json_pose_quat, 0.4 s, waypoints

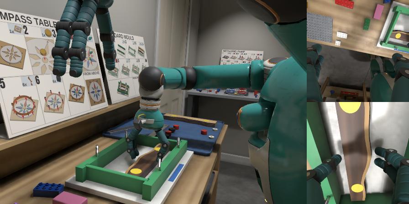R 449 5 914, 1 0 -100, 99 -17 1, 62, tips 0 -40 145, 12 39 146, -12 39 146. L 470 337 1199, 0 0 -100, 0 -100 0, 126, tips 0 75 145, 12 -74 147, -12 -74 147. Base. Camera 298 702 1218, 19 -96 -19, -98 -20 5
{"right": {"position": [0.449, 0.005, 0.914], "rotation": [0.004, 0.765, 0.644, 0.004], "gripper": 0.062, "thumb": [0.000, -0.040, 0.145], "index": [0.012, 0.039, 0.146], "middle": [-0.012, 0.039, 0.146]}, "left": {"position": [0.470, 0.337, 1.199], "rotation": [0.000, 1.000, 0.001, 0.000], "gripper": 0.126, "thumb": [0.000, 0.075, 0.145], "index": [0.012, -0.074, 0.147], "middle": [-0.012, -0.074, 0.147]}, "base": [0.000, 0.000, 0.000]}

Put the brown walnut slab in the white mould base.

{"right": {"position": [0.446, 0.005, 0.939], "rotation": [-0.028, 0.762, 0.646, -0.020], "gripper": 0.074, "thumb": [0.000, -0.046, 0.145], "index": [0.012, 0.044, 0.146], "middle": [-0.012, 0.044, 0.146]}}
